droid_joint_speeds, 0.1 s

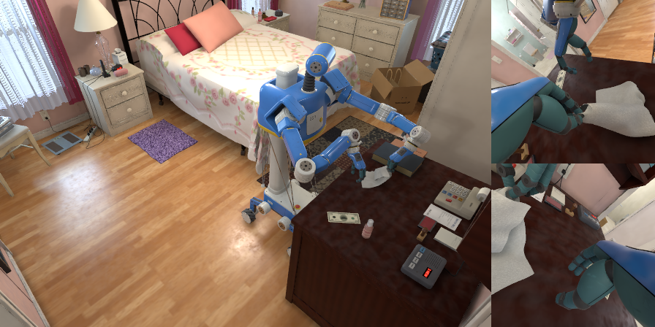R joints 57 44 -56 127 39 -115 101, 492 -103 924, 0 0 -100, 89 -45 0, 48, tips 15 16 125, 21 78 125, 4 79 125. L joints 68 32 -43 67 99 -89 -63, 611 38 958, 0 0 -100, 27 96 0, 0, tips 15 -43 123, 22 -53 125, 4 -50 123. Torso joints 568. Base. Camera 1011 -1387 2121, -55 51 -66, 69 72 -2

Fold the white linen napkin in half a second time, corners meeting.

[0.66, -0.22, -0.68, -0.45, 0.54, 0.02, 1.09, 0.50, 0.000, 0.000, 0.000, 0.000, 0.000, 0.000, 0.000, 0.000, 0.000, -0.01, 0.00, 0.00, 0.00, 0.00, 0.01, 0.00, 1.00, 0.000, 0.000, 0.000, 0.000, 0.000, 0.000, 0.000, 0.000, 0.000, 0.005, 0.000, 0.000, 0.00]
